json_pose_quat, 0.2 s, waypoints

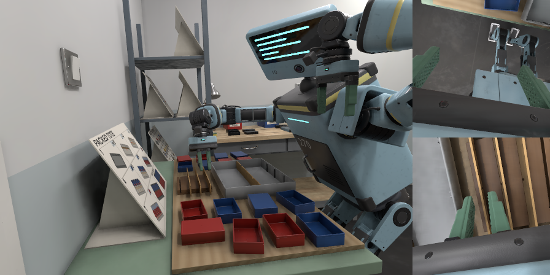R 543 -2 75, -3 43 -90, 100 4 -1, 20. L 213 297 295, 0 0 -100, 0 -100 0, 110. Base. Camera 610 909 344, -8 -98 -16, -99 9 -5
{"right": {"position": [0.543, -0.002, 0.075], "rotation": [0.161, -0.675, -0.704, -0.148], "gripper": 0.020}, "left": {"position": [0.213, 0.297, 0.295], "rotation": [0.000, -1.000, 0.000, 0.000], "gripper": 0.110}, "base": [0.000, 0.000, 0.000]}

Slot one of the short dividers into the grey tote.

{"right": {"position": [0.543, -0.002, 0.064], "rotation": [0.159, -0.676, -0.704, -0.150]}}
